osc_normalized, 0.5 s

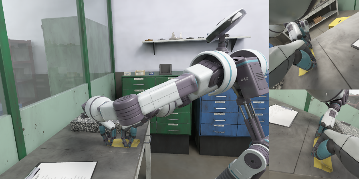R 365 536 860, -7 18 -98, 83 55 4, 0, tips 22 54 152, 24 73 155, 9 54 90. L 463 617 860, -8 5 -100, 74 67 -3, 0, tips 22 -51 153, 24 -70 155, 9 -53 88. Camera -533 1104 1401, 80 -56 -19, -58 -81 -4

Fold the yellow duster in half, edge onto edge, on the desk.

[0.013, 0.016, -0.001, 0.000, 0.000, 0.000, 1.00, 0.000, 0.000, 0.000, 0.000, 0.000, 0.000, 0.000, 0.003, -0.043, -0.010, -0.013, 0.001, 0.000, 0.000, 0.000, 1.00, 0.000, 0.000, 0.000, 0.000, 0.000, 0.000, 0.000, 0.002, -0.037]
